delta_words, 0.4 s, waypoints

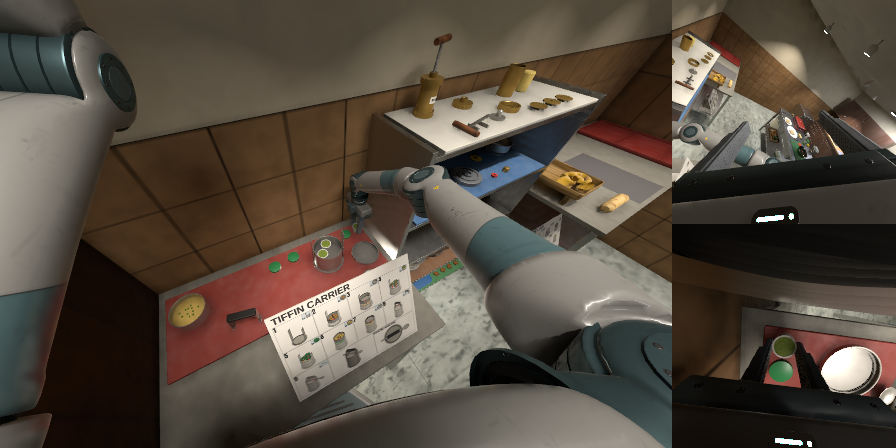R 92 774 672, 0 100 0, 46 0 -89, 41. L 10 -184 218, 97 24 2, 21 -77 -60, 128. Head -15 48. Camera 806, 0 75 67, 100 0 0

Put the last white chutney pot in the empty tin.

R left 1 tipaway 0 close 4 L right 1
